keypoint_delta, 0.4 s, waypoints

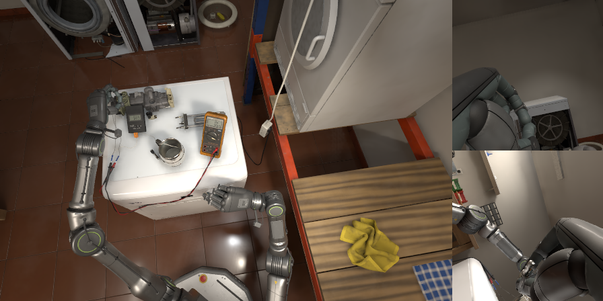R -61 903 189, -83 39 40, -53 -77 -36, 0, tips 19 46 147, 19 66 149, 8 54 75, -12 51 67, -26 49 60. L -422 824 580, 27 58 77, 26 72 -64, 0, tips 22 -46 131, 23 -59 126, 8 -54 75, -12 -51 66, -26 -50 60. Camera 965, 1 93 38, 100 -1 0

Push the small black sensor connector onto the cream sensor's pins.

R500500500502504502498497499t504536482i508463479m500500500r500500500l500500500 L505501502503502498500496503t502473480i503515491m500500500r500500500l500500500
